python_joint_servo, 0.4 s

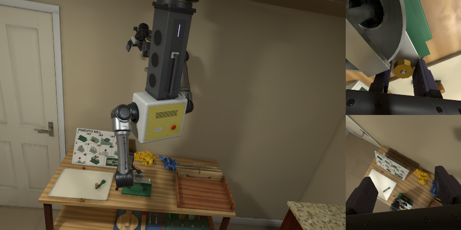R joints 142 14 -85 78 -75 99 58, 450 -10 997, 58 5 -81, 14 -99 4, 94. L joints -36 8 -27 117 -9 -81 47, 119 120 120, 0 0 -100, -32 95 -1, 36. Torso joints 774. Base. Camera -1129 753 1315, 72 -55 -42, -54 -82 16
right.servo_j([2.480, 0.245, -1.486, 1.359, -1.304, 1.736, 1.020])
right.gripper.move(0.094)
left.servo_j([-0.634, 0.142, -0.467, 2.038, -0.165, -1.408, 0.813])
left.gripper.move(0.036)
torso.move(0.774)
base.move(0.000, 0.000, 0.000)

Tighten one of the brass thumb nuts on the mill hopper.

left.servo_j([-0.633, 0.143, -0.469, 2.038, -0.164, -1.409, 0.811])
left.gripper.move(0.000)
